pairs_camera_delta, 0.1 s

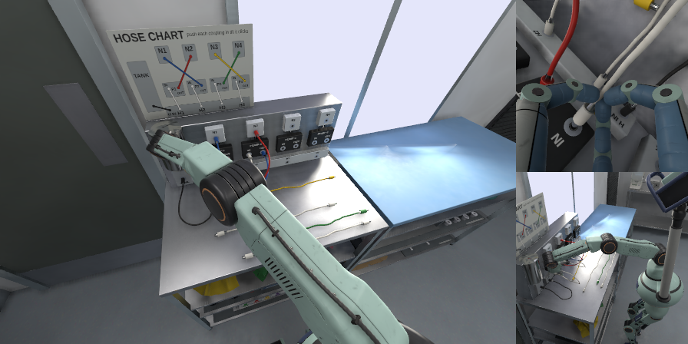R -176 7 803, 45 35 82, -81 54 21, 4, tips 0 -12 134, 9 6 131, -6 5 133. Base. Head -15 45. Camera 696, 0 -71 -71

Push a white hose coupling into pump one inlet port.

position x=-2 y=-3 z=+6 rotation rx=+0.1 ry=+0.0 rz=-0.1 grip=-4 thumb thumb_x=+0 thumb_y=+5 thumb_z=-3 index index_x=-2 index_y=-2 index_z=-1 middle middle_x=+5 middle_y=-5 middle_z=-4 | head pan=-0.1 tilt=+0.0
